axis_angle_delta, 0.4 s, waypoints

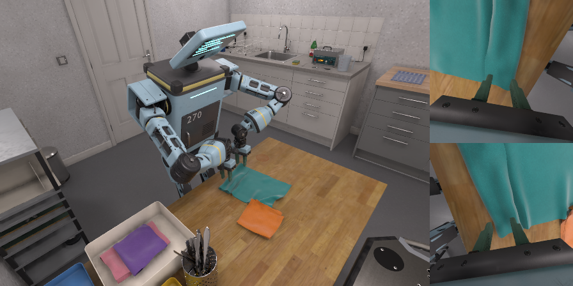R 262 -4 805, 10 1 -99, 99 10 10, 38. L 239 149 805, 8 1 -100, -99 -10 -8, 38. Base. Camera 917 -710 1651, -61 58 -54, 71 70 -4

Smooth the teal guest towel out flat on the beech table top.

right position: 1.2 0.0 -0.2; rotation: -0.17 0.81 0.56 2.7
left position: 1.1 -0.1 -0.2; rotation: -0.17 0.83 0.54 2.7
base: 0.0 0.0 0.0
